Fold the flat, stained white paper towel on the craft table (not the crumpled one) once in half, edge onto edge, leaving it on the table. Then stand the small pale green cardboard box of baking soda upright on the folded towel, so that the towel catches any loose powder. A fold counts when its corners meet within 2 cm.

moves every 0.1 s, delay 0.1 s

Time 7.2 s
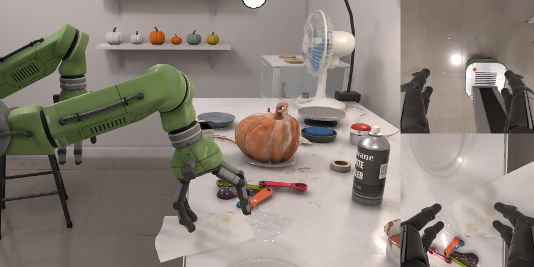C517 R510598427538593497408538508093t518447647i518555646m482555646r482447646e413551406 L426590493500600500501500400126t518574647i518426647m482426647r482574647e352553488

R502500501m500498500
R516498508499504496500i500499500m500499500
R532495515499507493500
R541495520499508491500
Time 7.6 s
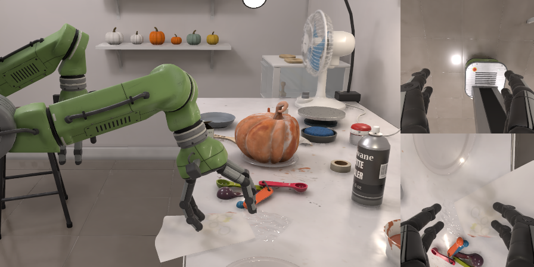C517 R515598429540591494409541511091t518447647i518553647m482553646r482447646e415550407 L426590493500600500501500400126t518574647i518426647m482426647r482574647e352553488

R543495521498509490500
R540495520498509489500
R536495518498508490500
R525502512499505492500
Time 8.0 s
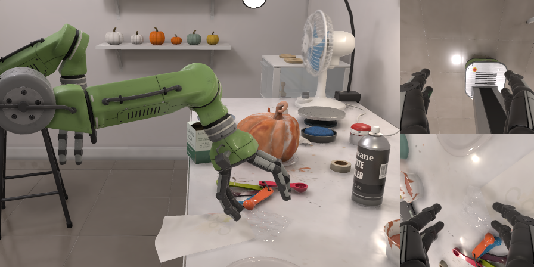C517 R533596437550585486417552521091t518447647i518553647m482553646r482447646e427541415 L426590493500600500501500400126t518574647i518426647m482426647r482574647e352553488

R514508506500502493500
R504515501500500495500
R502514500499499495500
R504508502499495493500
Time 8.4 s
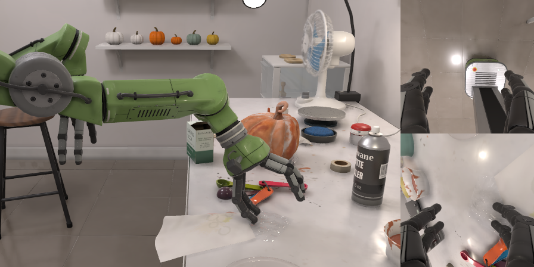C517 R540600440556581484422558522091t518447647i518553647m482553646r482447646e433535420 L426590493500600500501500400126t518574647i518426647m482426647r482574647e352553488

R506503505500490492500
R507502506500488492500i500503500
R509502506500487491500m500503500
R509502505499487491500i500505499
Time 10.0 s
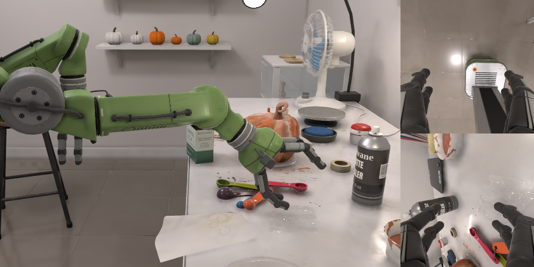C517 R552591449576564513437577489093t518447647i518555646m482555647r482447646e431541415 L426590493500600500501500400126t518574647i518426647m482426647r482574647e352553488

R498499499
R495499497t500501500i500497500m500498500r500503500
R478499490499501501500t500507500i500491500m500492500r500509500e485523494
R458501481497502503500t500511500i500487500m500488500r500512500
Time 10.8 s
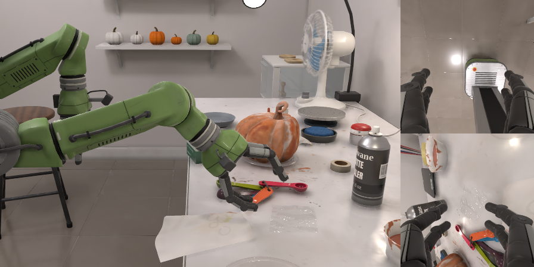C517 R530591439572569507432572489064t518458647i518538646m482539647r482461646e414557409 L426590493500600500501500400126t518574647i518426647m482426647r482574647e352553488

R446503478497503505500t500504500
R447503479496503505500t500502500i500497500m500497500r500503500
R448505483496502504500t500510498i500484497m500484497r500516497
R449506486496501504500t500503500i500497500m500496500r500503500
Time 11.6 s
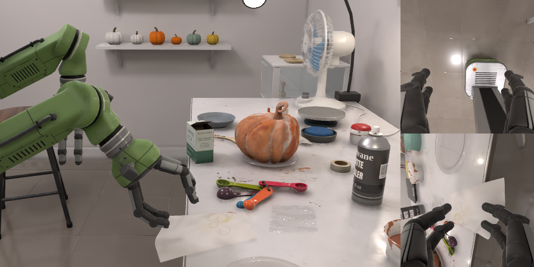C517 R488595426565576498425564486054t518465647i518535646m482534646r482466646e381569397 L426590493500600500501500400126t518574647i518426647m482426647r482574647e352553488

R472515495496501499500
R486521498497502497500
R498525500498503495500
R504525501498503493500
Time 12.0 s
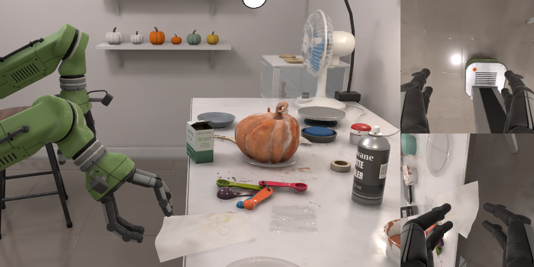C517 R479602424567574494426565484056t518464647i518536646m482535646r482464647e370571393 L426590493500600500501500400126t518574647i518426647m482426647r482574647e352553488

R508521502498503494500
R510516502499502495500
R513510503
R513507503
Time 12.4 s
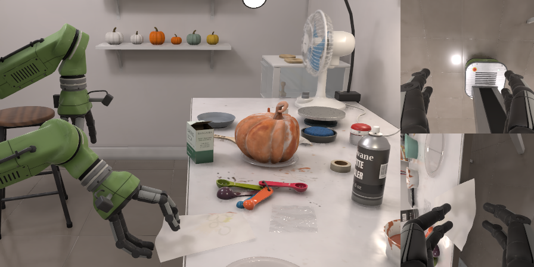C517 R483610424572569490431570485056t518464647i518536646m482535646r482464647e370574393 L426590493500600500501500400126t518574647i518426647m482426647r482574647e352553488

R510502502
hold
R499500500
hold
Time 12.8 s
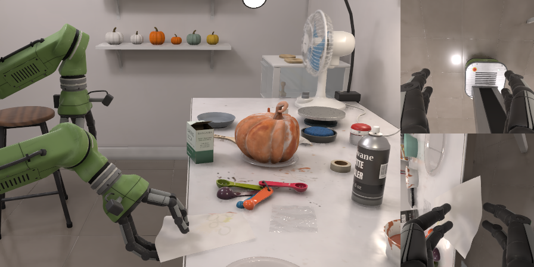C517 R487610425572569490431571485056t518464647i518536646m482535646r482464647e373574394 L426590493500600500501500400126t518574647i518426647m482426647r482574647e352553488

hold
hold
Rt500505500i500495501m500495500r500505500
hold
Rt500505500r500505500
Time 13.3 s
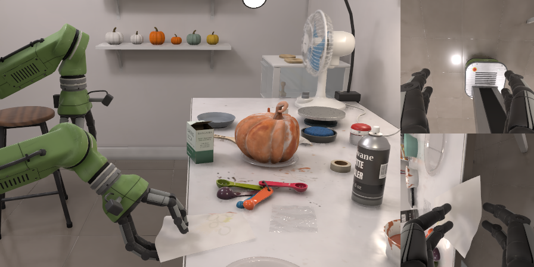C517 R487610425572569490431571485052t518466647i518534647m482534646r482466647e373574394 L426590493500600500501500400126t518574647i518426647m482426647r482574647e352553488

Rt500505500i500495500m500495500r500505500
Rt500505500i500494500m500495500r500506500
Rt500505500m500495500r500506500
Rt500505500i500494500m500495500r500506500
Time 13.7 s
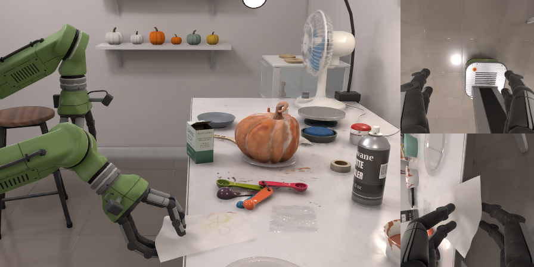C517 R487610425572569490431571485040t518472647i518528647m482528646r482472647e373574394 L426590493500600500501500400126t518574647i518426647m482426647r482574647e352553488

Rt500505500i500494500m500495500r500506500
Rt500505500i500494500m500495500r500506500
Rt500505500i500494500m500495500r500506500
Rt500505500i500494500m500495500r500506500
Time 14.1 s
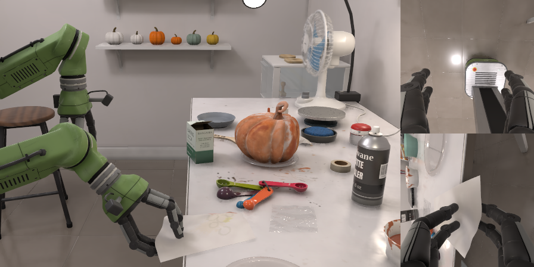C517 R487610425572569490431571485027t518478647i518522647m482523646r482479647e373574394 L426590493500600500501500400126t518574647i518426647m482426647r482574647e352553488

Rt500505500i500494500m500495500r500506500
Rt500505500i500494500m500495500r500506500
Rt500505500i500494500m500495500r500506500
Rt500505500i500494500m500495500r500506500
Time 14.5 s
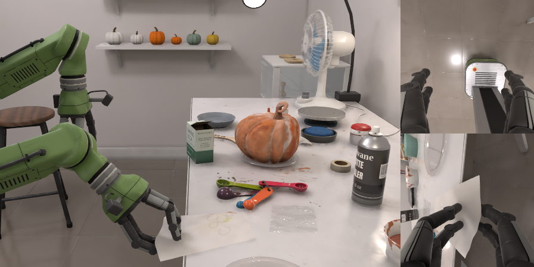C517 R487610425572569490431571485015t518485647i518515647m482517646r482486647e373574394 L426590493500600500501500400126t518574647i518426647m482426647r482574647e352553488

Rt500505500i500494500m500495500r500506500
Rt500505500i500494499m500495500r500506499
Rt500505500i500494499m500495500r500506499
Rt500505500i500494500m500495500r500506500
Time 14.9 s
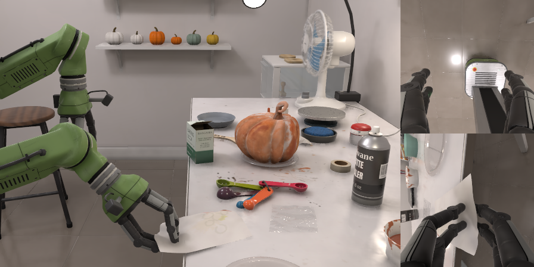C517 R487610425572569490431571485002t518491647i518508647m482512647r482492647e373574394 L426590493500600500501500400126t518574647i518426647m482426647r482574647e352553488

Rt500505500i500495500m500495500r500505500
Rt500506500i500494500m500495500r500505500
Rt500508499i500493499m500493499r500506499
Rt500503499i500497499m500492499
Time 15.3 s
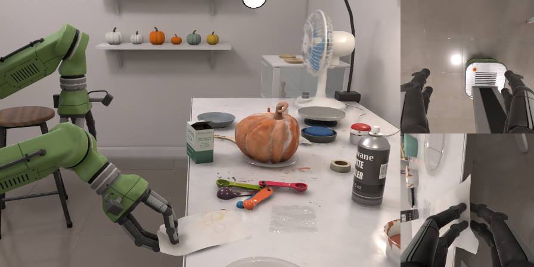C517 R487610425572569490431571485000t518492648i518507648m482510648r482494648e373574394 L426590493500600500501500400126t518574647i518426647m482426647r482574647e352553488

Rt500505497i500494497m500495498r500504498
Rt500510495i500488494m500489495r500510495
Rt500514494i500483492m500485492r500516492
Rt500516493i500480491m500481491r500519491
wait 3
R499489500500501500500
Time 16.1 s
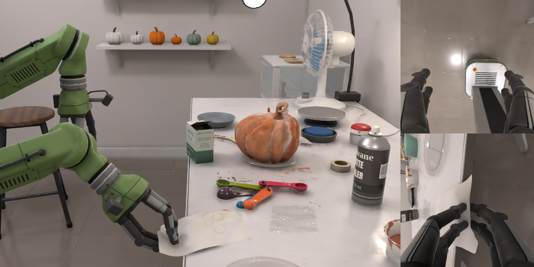C517 R487610425572569490431571485000t518493649i518507648m482510648r482494648e373574394 L426590493500600500501500400126t518574647i518426647m482426647r482574647e352553488

R500478500500502501500
R501471502500506504500
R502471503500511507500
R504471505501517511500
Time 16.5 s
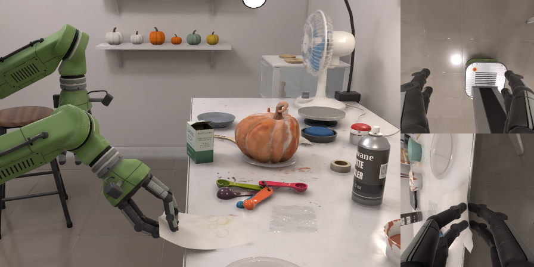C517 R487602425569571486428568489000t518493649i518507648m482510648r482494648e375572396 L426590493500600500501500400126t518574647i518426647m482426647r482574647e352553488

R505472507502522515500
R506471508502525517500
R506470508502526518500
R506470508502525518500
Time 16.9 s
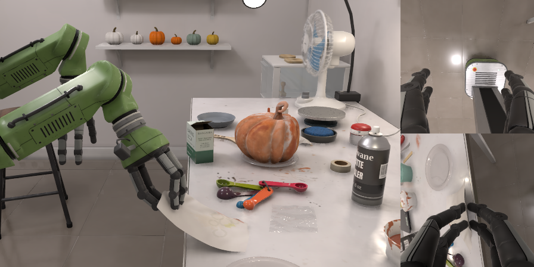C517 R489591428546583470416552515000t518493648i518508649m482510648r482494648e392563407 L426590493500600500501500400126t518574647i518426647m482426647r482574647e352553488

R506470508503522517500
R507469509504516517500
R508469510505511517500
R509468512506505516500
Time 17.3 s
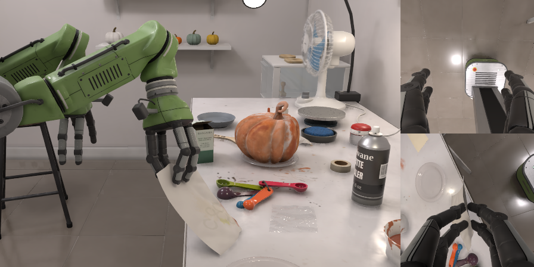C517 R491579431516592465413530540000t518493648i518508649m482510648r482494648e412544417 L426590493500600500501500400126t518574647i518426647m482426647r482574647e352553488

R510469513508502515500
R510469513508500515500
R508471511508500514500
R504480506505500509500
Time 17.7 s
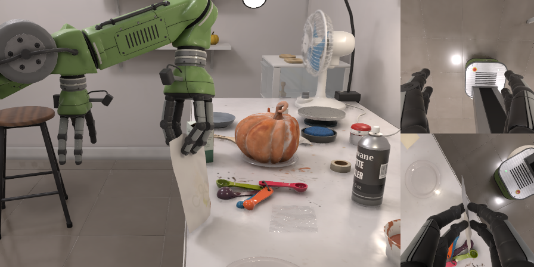C517 R495567437493596473411506544000t518493648i518508649m482510648r482495648e427522421 L426590493500600500501500400126t518574647i518426647m482426647r482574647e352553488

hold
R497499499
hold
hold
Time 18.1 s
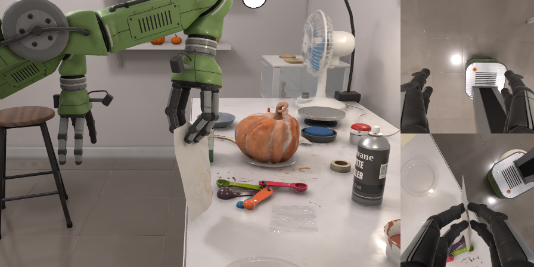C517 R496563439488596476411500545000t518493648i518508649m482510648r482495648e433513421 L426590493500600500501500400126t518574647i518426647m482426647r482574647e352553488

hold
hold
hold
hold
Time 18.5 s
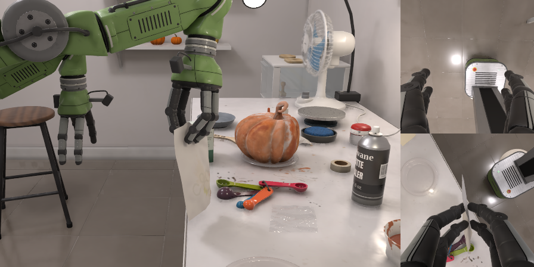C517 R496563439488596476410500545000t518493648i518508649m482510648r482495648e433513421 L426590493500600500501500400126t518574647i518426647m482426647r482574647e352553488

R499506499503502502500
R502512499506503504500
R504515498506504504500
R503513498505503502500
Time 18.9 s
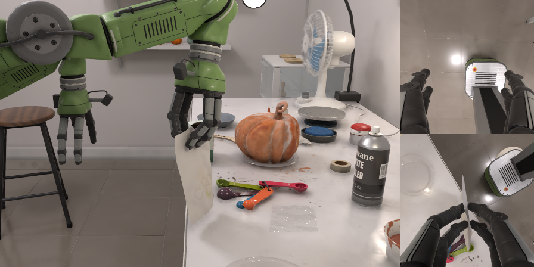C517 R497566439485597480412496546000t518493648i518508649m482510648r482495648e435514421 L426590493500600500501500400126t518574647i518426647m482426647r482574647e352553488

R503511496
R504508494500500497500
R507507492498499495500
R510506491496498493500
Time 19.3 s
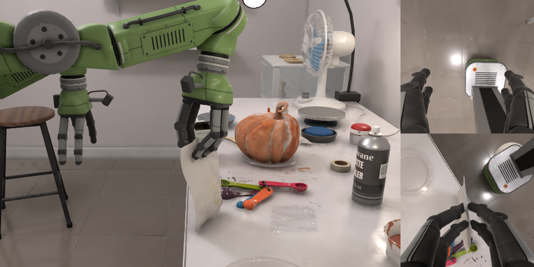C517 R501571438484597484413494548000t518493648i518508649m482510649r482495648e438518419 L426590493500600500501500400126t518574647i518426647m482426647r482574647e352553488

R513506490495498491500
R513507490494497490500
R512509490493497488500
R511511490491497485500
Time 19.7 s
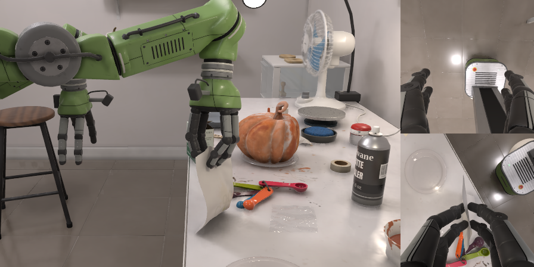C517 R508574434496597476411508545000t518493648i518508649m482510648r482495648e438522420 L426590493500600500501500400126t518574647i518426647m482426647r482574647e352553488

R509514491488498480500
R507516493486499476500
R505517495486499474500
R504516495486498475500
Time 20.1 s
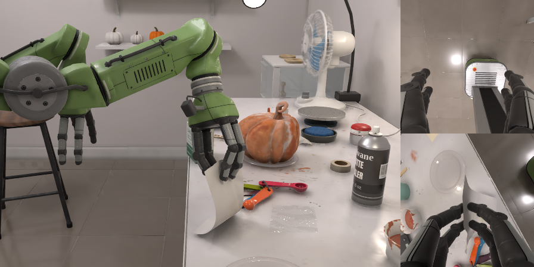C517 R512579431520591463415535540000t518493648i518508649m482510648r482494648e430537421 L426590493500600500501500400126t518574647i518426647m482426647r482574647e352553488

R502511496491499484500
R500504498496499493500
hold
hold
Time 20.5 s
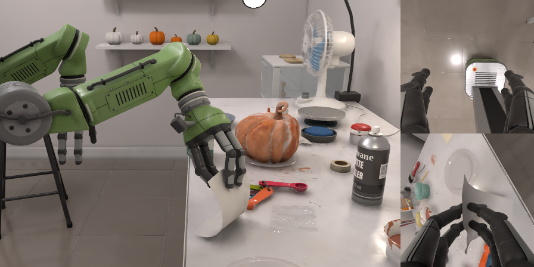C517 R515583430541578453426559533000t518493648i518508649m482510648r482494648e422548422 L426590493500600500501500400126t518574647i518426647m482426647r482574647e352553488

hold
hold
hold
R497500499
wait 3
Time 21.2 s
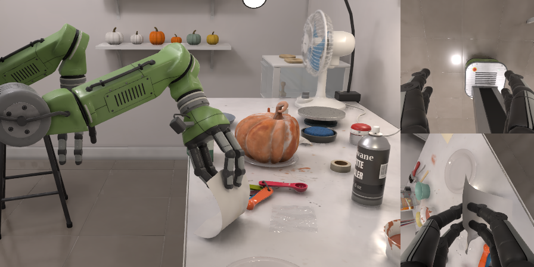C517 R515583430541578453426559533000t518493648i518508649m482510648r482494648e421549422 L426590493500600500501500400126t518574647i518426647m482426647r482574647e352553488

R495508502498504496500
R491515504496508493500
R488520506496509492500
R488518507496508493500
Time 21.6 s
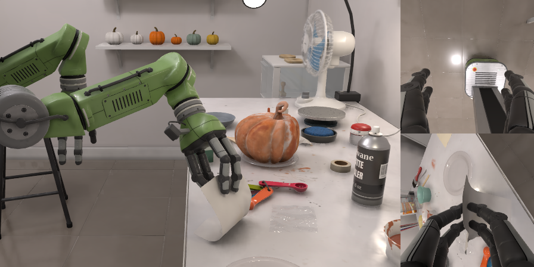C517 R513586431542575448431563535000t518493649i518508649m482510648r482494648e420550423 L426590493500600500501500400126t518574647i518426647m482426647r482574647e352553488

R487518506497506494500
R487516506498503496500
R487515506499501497500
R487514507
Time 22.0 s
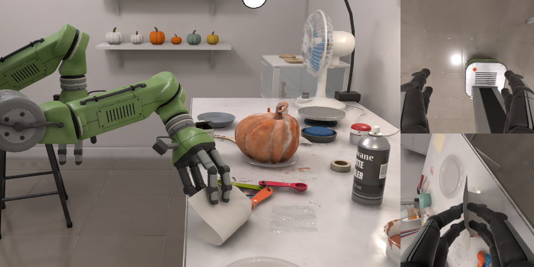C517 R508594434543569442440570538000t518493649i518508649m482510648r482494649e417553426 L426590493500600500501500400126t518574647i518426647m482426647r482574647e352553488

R487514506
R489513505
R490512504501500501500
R491511504501500503500
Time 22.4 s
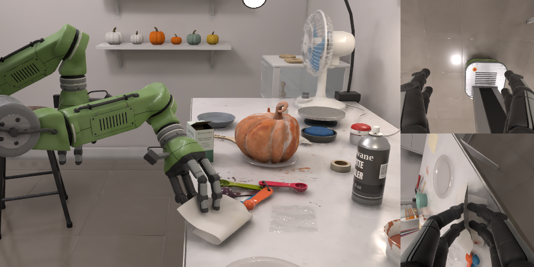C517 R504600437544568441440571537000t518493649i518508649m482510648r482494649e414555427 L426590493500600500501500400126t518574647i518426647m482426647r482574647e352553488

R491510503502500504500
R492509503502500503500
R495506501502500502500
R497502500
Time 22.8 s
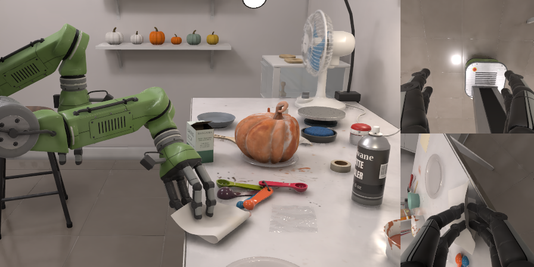C517 R501604438541571443437567539000t518493649i518508649m482510648r482494648e413556427 L426590493500600500501500400126t518574647i518426647m482426647r482574647e352553488

hold
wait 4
R499499498
hold
hold
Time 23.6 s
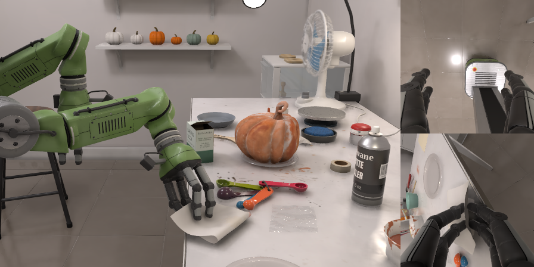C517 R501604438541572443437567539000t518493649i518508649m482510648r482494648e413556427 L426590493500600500501500400126t518574647i518426647m482426647r482574647e352553488

hold
Rt501512494i500483492m500484493r500515492
Rt501500497i500497496m500497496r500501496
Rt501486498i500513498m500511498r500486498
Rt500482499i500518499m500517499r500480499
Rt500481500i500520500m500518500r500479500
Rt500491500i500511500m500511500r500488500
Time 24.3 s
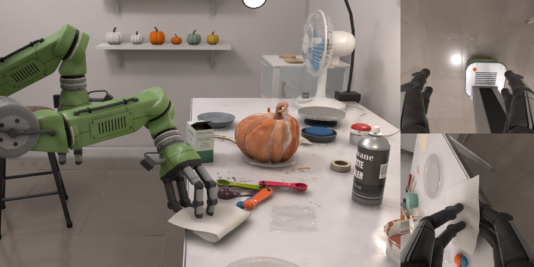C517 R501604438541572443437567539017t519483647i518515647m482516646r482485646e413556427 L426590493500600500501500400126t518574647i518426647m482426647r482574647e352553488

R498501499m500509501r500496500
Rm500508501
Rm500509502
Rm500510502
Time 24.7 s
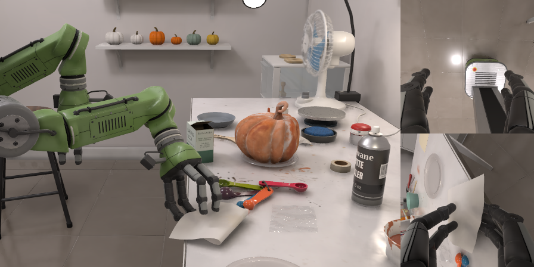C517 R501604438541572444437567540037t519473647i518526647m482522645r482474647e413556427 L426590493500600500501500400126t518574647i518426647m482426647r482574647e352553488

R495501501m500511502
R489499504m500511502
R484498508500500501500m500511502
R480496510501500502500m500510502
R479493511502500504500
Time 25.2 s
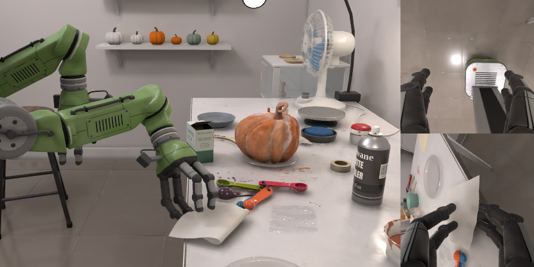C517 R498603440541572444437567540037t519473647i518526647m482525646r482474647e411557427 L426590493500600500501500400126t518574647i518426647m482426647r482574647e352553488

R479490511504500507500m500506501
R483490509504500507500m500501500
Rm500495499
R496498500m500493499
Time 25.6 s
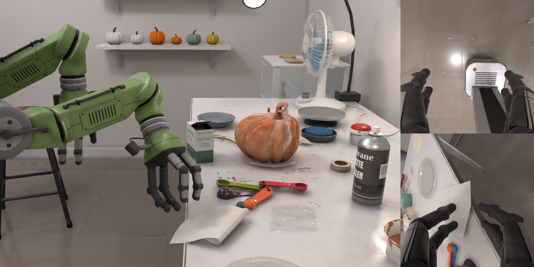C517 R491600445535577448432560542037t519473647i518526647m482533648r482474647e409557428 L426590493500600500501500400126t518574647i518426647m482426647r482574647e352553488

hold
hold
R499500499
R498500498500499500500
R493501489500490501500
